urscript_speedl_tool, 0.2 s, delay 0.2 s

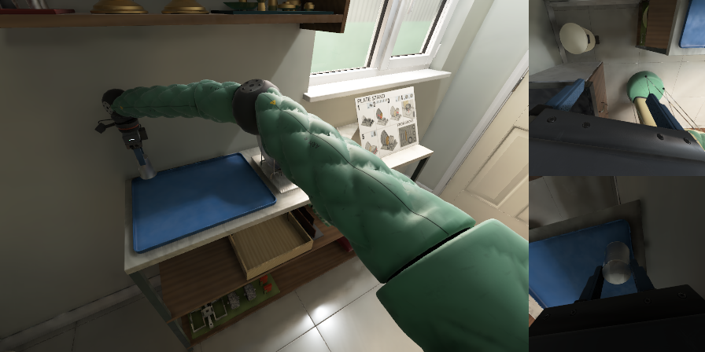R -460 447 673, 0 100 0, -45 0 89, 46. L -589 261 179, 0 100 0, 98 0 21, 110. Base. Camera 570, 0 62 79, 100 -1 0

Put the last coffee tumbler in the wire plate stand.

speedl(in_tool([-0.121, -0.121, -0.047, 0.00, -0.01, 0.08]), a=5) # right
rq_move(171) # right
speedl(in_tool([-0.002, 0.002, -0.002, 0.00, 0.00, 0.00]), a=5) # left
rq_move(0) # left
set_base([0.000, 0.000, 0.00])
